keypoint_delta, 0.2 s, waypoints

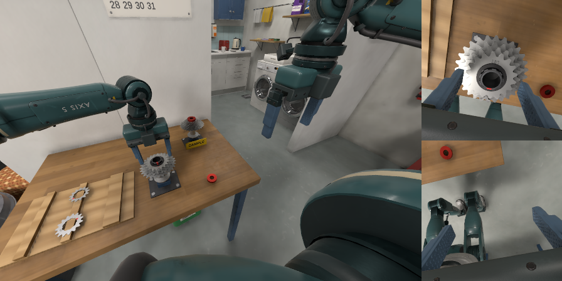R 174 168 271, 0 100 0, 91 0 42, 110. L -179 320 328, 0 100 0, 91 0 42, 77. Base. Camera 468, 0 62 79, 100 0 0

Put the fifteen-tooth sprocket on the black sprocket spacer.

R500500500 L484485489500499505504501495 B500500500
